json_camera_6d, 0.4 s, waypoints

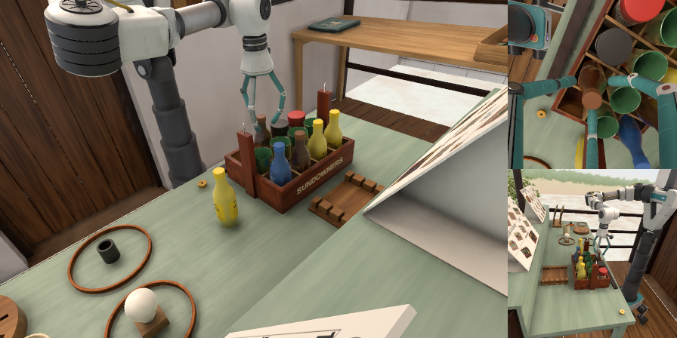R 23 -134 857, 10 80 59, 65 40 -64, 54, tips 0 -33 199, 28 16 199, -30 17 199. Base. Camera 566, -9 -79 -60
{"arm": {"position": [0.023, -0.134, 0.857], "rotation": [0.751, -0.447, 0.486, 0.653, 0.398, -0.644], "gripper": 0.054, "thumb": [0.000, -0.033, 0.199], "index": [0.028, 0.016, 0.199], "middle": [-0.030, 0.017, 0.199]}, "base": [0.000, 0.000, 0.000]}

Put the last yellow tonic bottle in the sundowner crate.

{"arm": {"position": [0.022, -0.142, 0.851], "rotation": [0.751, -0.452, 0.482, 0.654, 0.403, -0.640], "gripper": 0.054, "thumb": [0.000, -0.033, 0.200], "index": [0.028, 0.016, 0.199], "middle": [-0.029, 0.017, 0.199]}, "base": [0.000, 0.000, 0.000]}
